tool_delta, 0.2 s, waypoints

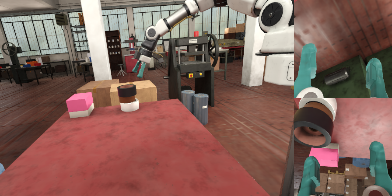R -56 112 810, -46 89 2, 33 19 -92, 72. L 242 8 58, 0 100 0, 77 0 -64, 72. Camera 325, -2 29 96, 100 9 0

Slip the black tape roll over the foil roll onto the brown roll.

done
